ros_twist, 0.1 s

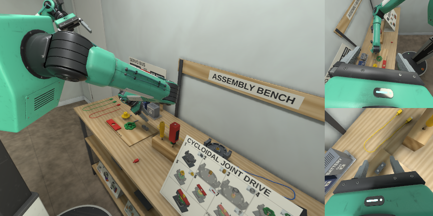R 548 -351 115, 11 -62 -78, -99 -16 -1, 65. L 525 5 602, -25 -78 -57, -77 52 -37, 110. Base. Camera -357 -576 721, 86 12 -50, 16 -99 4

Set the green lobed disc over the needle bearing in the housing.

right_twist: {linear: {x: 0.022, y: 0.238, z: -0.062}, angular: {x: 0.00, y: 0.00, z: 0.41}}
right_gripper: {position: 0.065}
left_twist: {linear: {x: 0.001, y: 0.004, z: 0.000}, angular: {x: 0.00, y: 0.00, z: 0.00}}
left_gripper: {position: 0.110}
cmd_vel: {linear: {x: 0.000, y: 0.000}, angular: {z: 0.00}}
